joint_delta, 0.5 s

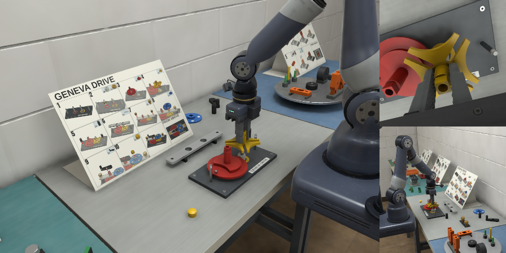R joints -23 22 116 0 42 24, 346 120 942, 0 0 -100, -2 -100 0, 21. Torso joints 532. Base. Camera -114 807 1406, 63 -63 -46, -72 -69 -4

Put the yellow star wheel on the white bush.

R500564513501424500481 B500500500
